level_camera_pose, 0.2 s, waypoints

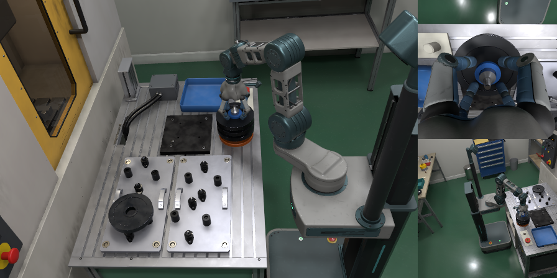R 11 1070 1236, 0 100 0, -74 0 -67, 68, tips 0 -43 157, 43 0 158, 0 44 157, -43 0 157. Base. Camera 1203, -6 70 71, 100 9 0
R503767559500600500426500433068t500500500i500500500m500500500r500500500 B500500500

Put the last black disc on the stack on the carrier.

R503766559500600500426500433075t500495500i504500500m500504500r495500500
